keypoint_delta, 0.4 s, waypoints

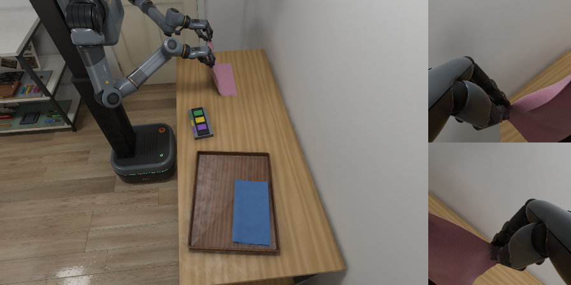R -23 758 1031, 47 88 5, 86 -47 17, 0, tips 16 40 123, 24 50 125, 6 45 124, -14 43 56. L -34 767 1264, 47 88 5, -88 48 -1, 0, tips 16 -37 124, 24 -50 125, 6 -48 125, -14 -42 57. Base. Camera 953, -1 81 59, 100 1 0

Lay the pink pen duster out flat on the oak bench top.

R370621487530485503527481503t505530485i498481491m500488493r500500500 L377615488531485502528480501t504467484i498518492m500515490r500501501
